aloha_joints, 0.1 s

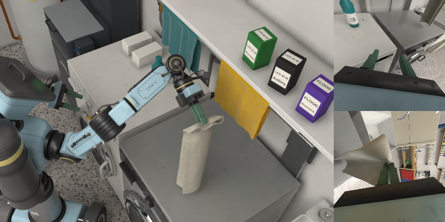R joints 13 147 -27 64 81 -106 -14, 64 -731 439, -60 -60 -52, -37 -37 85, 6. L joints 72 6 -60 129 -125 70 31, 270 -170 148, 17 -88 -45, -99 -15 -7, 58. Torso joints 115. Camera -727 -746 1422, 63 11 -77, 21 -98 3
[1.263, 0.101, -1.053, 2.250, -2.175, 1.226, 0.538, 0.53, 0.230, 2.574, -0.472, 1.112, 1.418, -1.845, -0.238, 0.06, 0.115]

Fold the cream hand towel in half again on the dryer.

[1.263, 0.101, -1.052, 2.250, -2.175, 1.225, 0.538, 0.53, 0.231, 2.574, -0.473, 1.115, 1.417, -1.845, -0.235, 0.04, 0.115]
